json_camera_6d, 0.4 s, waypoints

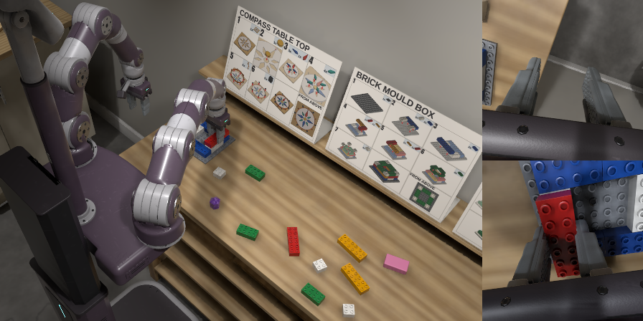R -88 -86 1944, -1 67 74, -75 -50 44, 30. L -355 -184 1915, -2 67 74, -85 -41 34, 48. Base. Camera 1448, 2 -66 -75
{"right": {"position": [-0.088, -0.086, 1.944], "rotation": [-0.661, 0.554, -0.506, -0.750, -0.497, 0.435], "gripper": 0.030}, "left": {"position": [-0.355, -0.184, 1.915], "rotation": [-0.533, 0.622, -0.573, -0.846, -0.407, 0.345], "gripper": 0.048}, "base": [0.000, 0.000, 0.000]}

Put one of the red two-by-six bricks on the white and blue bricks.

{"right": {"position": [-0.088, -0.084, 1.945], "rotation": [-0.653, 0.554, -0.516, -0.757, -0.498, 0.423], "gripper": 0.000}, "left": {"position": [-0.355, -0.184, 1.915], "rotation": [-0.533, 0.622, -0.573, -0.846, -0.407, 0.344], "gripper": 0.049}, "base": [0.000, 0.000, 0.001]}
